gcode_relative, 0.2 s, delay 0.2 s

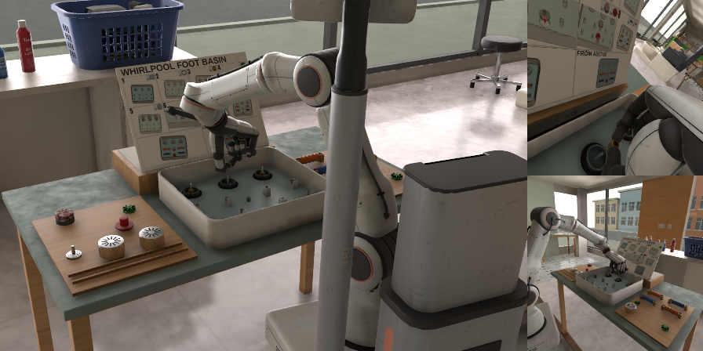R 669 97 64, 5 -8 -100, 59 -80 9, 0, tips 25 50 154, 26 80 156, 9 64 89, -14 61 79, -31 59 72. Base. Camera -795 582 754, 84 -34 -42, -36 -93 2

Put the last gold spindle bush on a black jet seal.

G91 G1 X0.0 Y0.0 Z-2.9 A0.0 B0.0 C0.0 S0.0
